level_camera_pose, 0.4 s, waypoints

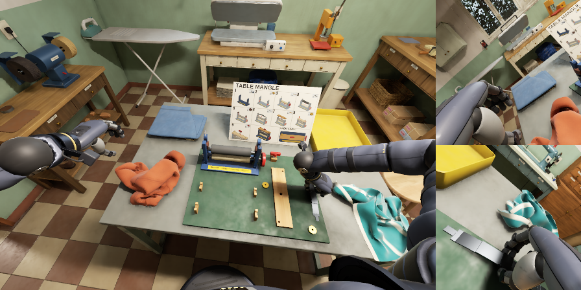R 399 675 340, 0 100 -1, 99 0 -14, 22, tips 15 29 124, 24 66 125, 7 66 125, -10 40 59, -21 40 54. L -318 405 357, 5 94 34, -15 35 -93, 44, tips 15 -17 125, 21 -77 126, 4 -76 125, -12 -77 122, -27 -79 109. Base. Camera 708, 0 76 66, 100 0 0
R600669335500600499599500486022t500500500i500500500m500500500r500500500l500500500 L421601339505594534485535407044t500500500i500500500m500500500r500500500l500500500 B500500500

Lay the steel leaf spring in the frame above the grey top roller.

R599659336500600500600500495007t502519494i499489497m499490496r500501498l500501498 L420601339r500499500
